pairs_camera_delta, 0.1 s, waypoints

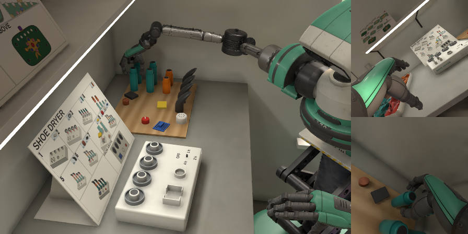R -188 -201 1616, 0 84 54, -99 -9 13, 53, tips 15 13 124, 24 81 125, 6 81 125, -10 41 66, -21 39 59. L 255 225 789, -59 56 58, 75 65 14, 96, tips 15 12 123, 21 -106 124, 4 -106 125, -13 -107 122, -28 -104 102. Base. Camera 806, 1 -84 -54

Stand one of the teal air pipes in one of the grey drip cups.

R: position x=+1 y=+1 z=+1 rotation rx=-0.2 ry=-0.3 rz=+0.0 grip=-1 thumb thumb_x=+0 thumb_y=+0 thumb_z=+0 index index_x=+0 index_y=+0 index_z=+0 middle middle_x=+0 middle_y=+0 middle_z=+0 ring ring_x=+0 ring_y=+0 ring_z=+0 little little_x=+1 little_y=-1 little_z=+0 | L: position x=+0 y=+1 z=+0 | base forward=+0 left=+0 turn_left=+0.0
